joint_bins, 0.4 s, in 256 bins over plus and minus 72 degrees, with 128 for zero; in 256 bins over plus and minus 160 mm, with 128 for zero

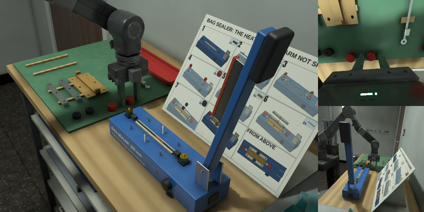R joints -98 54 72 0 54 93, 43 586 26, 0 0 -100, -8 100 0, 40. Torso joints 472. Base. Camera 816 198 571, -70 45 -55, 53 85 1

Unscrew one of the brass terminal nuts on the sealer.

128 124 127 128 134 128 69 128 128 128 128
